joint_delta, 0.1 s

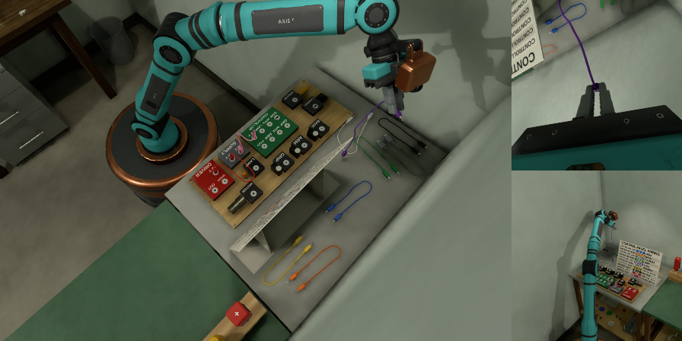R joints -41 26 51 -28 75 45, 826 528 362, 64 -5 -77, 8 100 -1, 11. Camera 1059 23 1019, -39 18 -90, 55 84 -7

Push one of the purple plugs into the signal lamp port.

R500500500500500500489
